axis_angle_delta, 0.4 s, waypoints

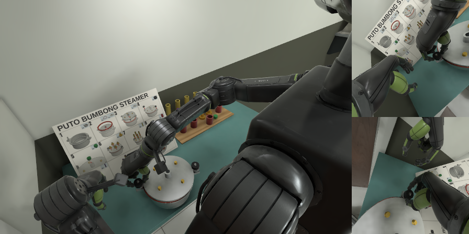R 370 254 927, 0 1 -100, 50 86 0, 13, tips 11 28 124, 19 67 124, 6 45 79, -10 41 71, -21 39 64. L 370 367 971, 0 0 -100, -93 36 0, 36, tips 15 -21 124, 24 -72 125, 7 -72 125, -10 -40 66, -21 -39 60. Base. Camera 11 356 1470, 61 -49 -62, -66 -75 -6

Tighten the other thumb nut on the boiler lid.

right position: 0.0 0.0 0.0; rotation: -0.03 -0.21 -0.98 0.1; gripper: 1.8; thumb: 0.6 -0.4 0.0; index: -0.5 0.5 0.0; middle: 0.0 0.0 0.0; ring: 0.0 0.0 0.0; little: 0.0 0.0 0.0
left position: 0.0 0.0 0.0; gripper: 3.6; thumb: 0.0 0.0 0.0; middle: 0.0 0.0 0.0; little: 0.0 0.0 0.0
base: 0.0 0.0 0.0
